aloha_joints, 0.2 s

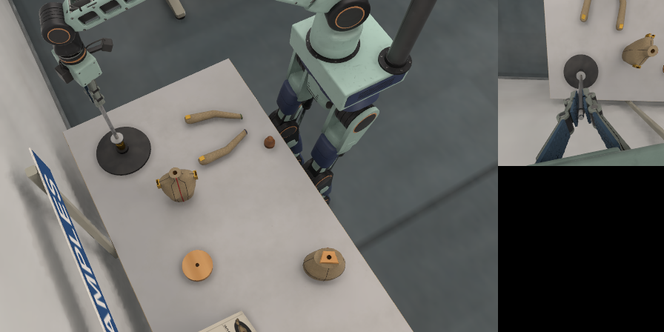R joints 17 56 6 53 -5 71 -30, 668 -168 316, 0 0 -100, -31 95 0, 10. Torso joints 455. Base. Camera 645 615 1344, -21 -36 -91, -88 48 1
[0.302, 0.984, 0.099, 0.930, -0.087, 1.232, -0.532, 0.07, 0.455, 0.000, 0.000, 0.000]

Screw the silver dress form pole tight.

[0.302, 0.984, 0.099, 0.930, -0.087, 1.232, -0.532, 0.18, 0.455, 0.000, 0.000, 0.000]
